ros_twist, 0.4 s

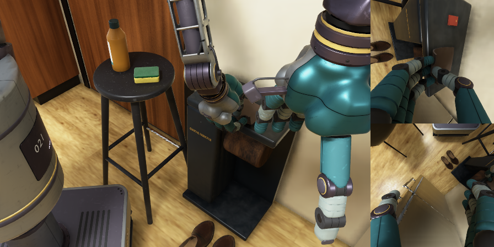R 740 -271 344, 0 0 -100, 0 100 0, 202, tips 0 -119 232, 37 116 235, 0 116 235, -37 116 235. L 753 210 41, 41 42 -81, 57 57 59, 1, tips 0 13 232, 37 -7 233, 0 -16 237, -37 -2 234. Camera 510 -606 781, 6 73 -68, 100 -9 -1

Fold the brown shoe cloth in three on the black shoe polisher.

right_twist: {linear: {x: 0.000, y: 0.001, z: 0.000}, angular: {x: 0.00, y: 0.00, z: 0.00}}
right_gripper: {position: 0.202}
right_thumb: {thumb_x: 0.000, thumb_y: 0.000, thumb_z: 0.000}
right_index: {index_x: 0.000, index_y: 0.000, index_z: 0.000}
right_middle: {middle_x: 0.000, middle_y: 0.000, middle_z: 0.000}
right_ring: {ring_x: 0.000, ring_y: 0.000, ring_z: 0.000}
left_twist: {linear: {x: 0.010, y: 0.012, z: 0.013}, angular: {x: -0.28, y: 0.28, z: 0.01}}
left_gripper: {position: 0.000}
left_thumb: {thumb_x: 0.000, thumb_y: 0.000, thumb_z: 0.000}
left_index: {index_x: 0.000, index_y: 0.000, index_z: 0.000}
left_middle: {middle_x: 0.000, middle_y: 0.000, middle_z: 0.000}
left_ring: {ring_x: 0.000, ring_y: 0.000, ring_z: 0.000}
